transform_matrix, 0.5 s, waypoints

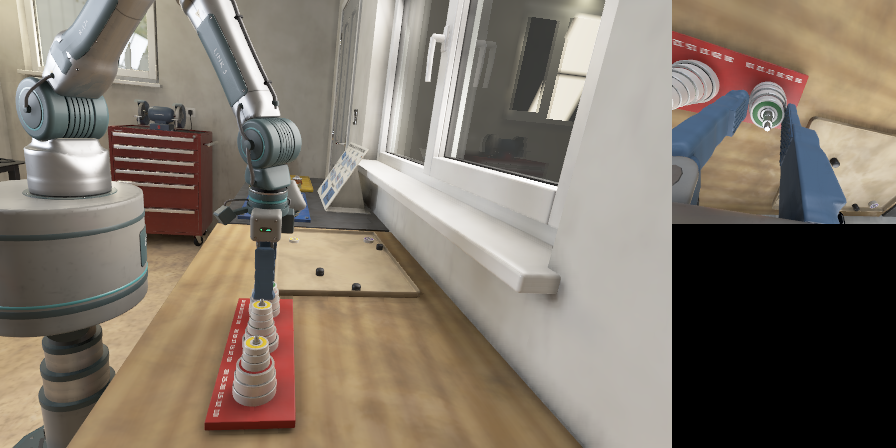R 339 -415 869, 5 10 -99, 39 91 11, 44. Base. Camera 116 -991 1156, 51 81 -27, 86 -51 9
matrix: -0.920 0.389 0.046 0.339 0.391 0.915 0.101 -0.415 -0.003 0.110 -0.994 0.869; gripper: 0.044
base: 0.000 0.000 0.000

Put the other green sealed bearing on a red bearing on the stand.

matrix: -0.920 0.389 0.047 0.340 0.391 0.915 0.099 -0.415 -0.004 0.110 -0.994 0.904
base: 0.000 -0.001 0.000
